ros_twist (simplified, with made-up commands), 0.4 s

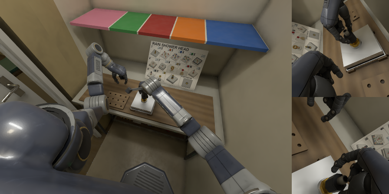R 513 219 123, 3 1 -100, 82 57 3, 13, tips -3 28 124, 32 68 126, 7 45 70, -10 41 62, -22 40 56. L 528 385 155, 0 0 -100, -31 95 0, 20, tips 15 -22 124, 15 -72 125, 6 -43 74, -10 -40 66, -21 -39 60. Camera 103 31 689, 56 23 -80, 39 -92 0

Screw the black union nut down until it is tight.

right_twist: {linear: {x: 0.000, y: -0.001, z: 0.000}, angular: {x: 0.00, y: 0.00, z: 0.00}}
right_gripper: {position: 0.000}
right_thumb: {thumb_x: 0.026, thumb_y: 0.023, thumb_z: 0.002}
right_index: {index_x: -0.015, index_y: -0.024, index_z: -0.005}
right_middle: {middle_x: 0.000, middle_y: 0.000, middle_z: 0.000}
right_ring: {ring_x: 0.000, ring_y: 0.000, ring_z: 0.000}
right_little: {little_x: 0.000, little_y: 0.000, little_z: 0.000}
left_twist: {linear: {x: 0.000, y: 0.000, z: 0.000}, angular: {x: 0.00, y: 0.00, z: 0.00}}
left_gripper: {position: 0.020}
left_thumb: {thumb_x: 0.000, thumb_y: 0.000, thumb_z: 0.000}
left_index: {index_x: 0.000, index_y: 0.000, index_z: 0.000}
left_middle: {middle_x: 0.000, middle_y: 0.000, middle_z: 0.000}
left_ring: {ring_x: 0.000, ring_y: 0.000, ring_z: 0.000}
left_little: {little_x: 0.000, little_y: 0.000, little_z: 0.000}
